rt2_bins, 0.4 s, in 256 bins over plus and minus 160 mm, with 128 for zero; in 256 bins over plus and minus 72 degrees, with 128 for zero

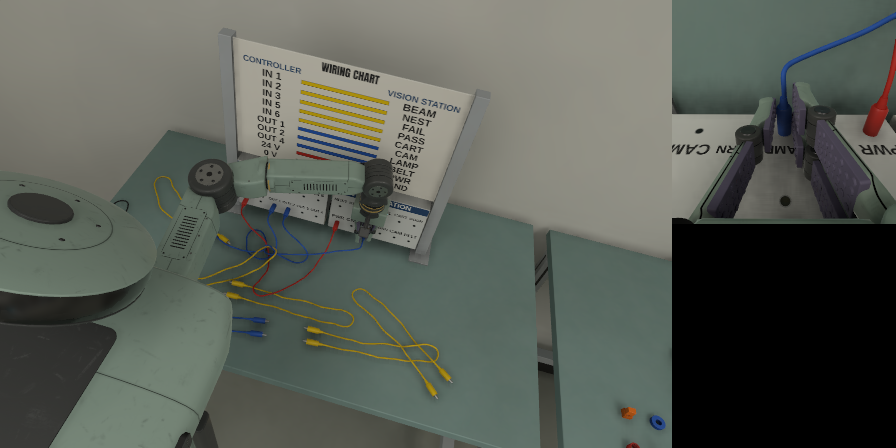R 737 -315 73, 18 0 -98, 0 100 0, 14. Base. Camera -104 -335 1041, 66 8 -75, 25 -96 12

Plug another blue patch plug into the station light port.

0 127 128 130 128 128 128 200 128 128 128
